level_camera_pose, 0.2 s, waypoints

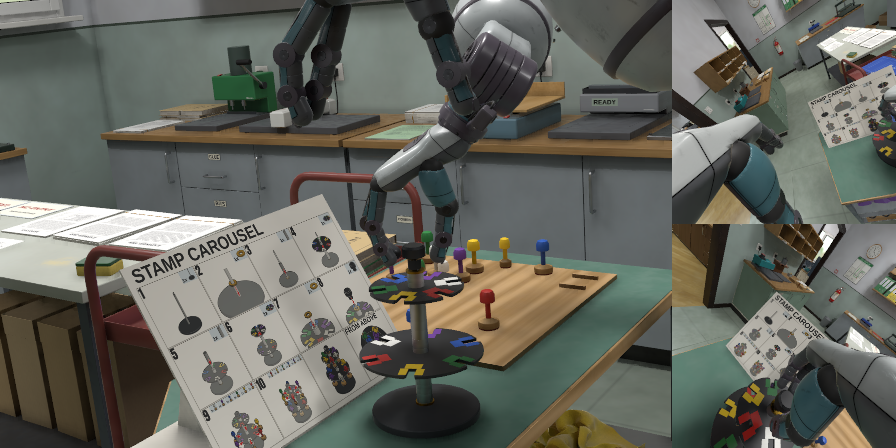R 70 350 1191, 0 100 1, -96 0 28, 42, tips 21 26 153, 33 89 155, 8 89 154. L 32 101 816, 0 100 0, 93 0 -37, 119, tips 21 14 152, 30 -130 154, 6 -130 154. Base. Camera 590, -2 25 97, 100 10 0
R517587548500600501404500528042t500500500i500500500m500500500 L508525454500600500593500463119t500500500i500500500m500500500 B500500500

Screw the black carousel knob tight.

R518587548500600500402500482044t500499500i500501500m501501500
